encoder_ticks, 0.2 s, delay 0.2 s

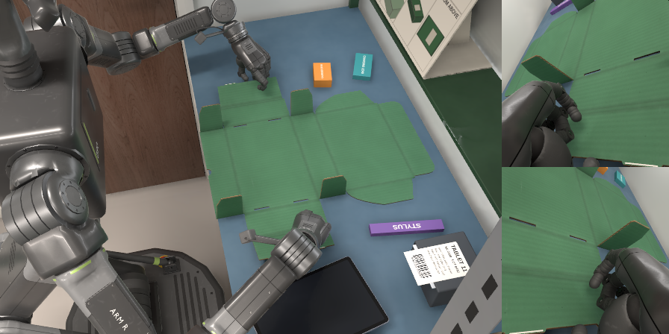R joints 27 42 -34 102 70 -61 -31, 450 -165 21, 6 10 -99, 49 86 11, 28, tips 16 17 107, 16 77 107, 6 44 74, -10 40 66, -22 39 59. L joints 17 40 3 86 78 -83 -63, 449 359 22, 7 -9 -99, -49 86 -11, 28, tips 16 -17 107, 16 -76 108, 6 -44 74, -10 -40 66, -21 -39 59. Torso joints 305. Base. Camera 262 -725 1036, 9 62 -78, 98 -20 -4
2358,2529,1665,3212,2840,1358,1699,28,16,17,107,16,77,107,6,44,74,-10,40,66,-22,39,59,2237,2507,2080,3025,2933,1102,1330,28,16,-17,107,16,-76,108,6,-44,74,-10,-40,66,-21,-39,59,305,0,0,2048

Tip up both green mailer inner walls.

2380,2509,1654,3236,2813,1337,1754,25,20,21,105,16,77,107,6,44,75,-10,41,66,-21,39,60,2238,2493,2081,3078,2915,1092,1392,24,19,-20,105,16,-77,108,6,-43,74,-10,-40,66,-22,-40,59,306,0,0,2048
